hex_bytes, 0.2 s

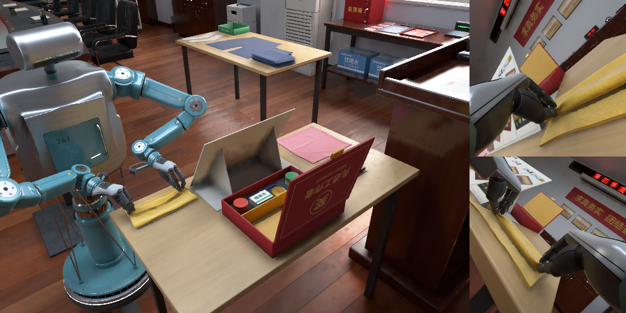R -416 822 979, 51 82 -26, 74 -57 -37, 0, tips 15 39 125, 21 54 126, 3 51 126. L -253 821 1097, 47 82 -33, -68 58 46, 0, tips 14 -37 125, 22 -50 126, 3 -51 126. Base. Camera 854, -3 53 85, 100 5 0

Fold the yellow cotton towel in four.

800800800800800800E5F7CC5C08CD8179C38817F394E84D800800800800800800E2D7CCA1A8C082762488D7FC6BD84D800800800
